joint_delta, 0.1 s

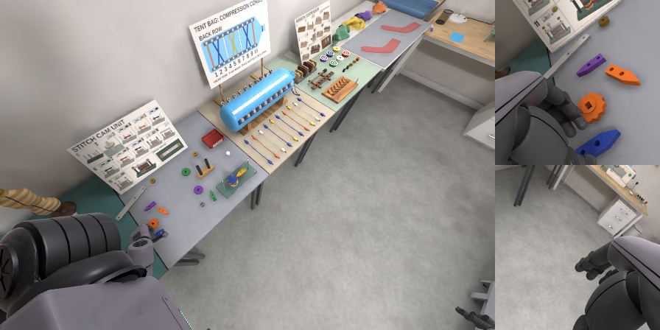R joints -8 58 125 41 -69 32, 455 -425 329, 0 0 -100, 100 0 0, 96, tips 15 -12 123, 26 105 124, 5 106 125, -16 106 122, -40 102 103. L joints -61 10 103 -39 -56 128, -14 421 38, 1 0 -100, 5 -100 0, 29, tips 15 -25 125, 22 -69 126, 5 -69 125, -11 -40 66, -27 -38 59. Torso joints 802. Base. Head 45 62. Camera 205 45 916, 33 33 -88, 71 -71 0

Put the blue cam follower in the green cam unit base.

L503500493499503502501t500499500i500500500m500499501r500500499l500500499 B500500500 E501499
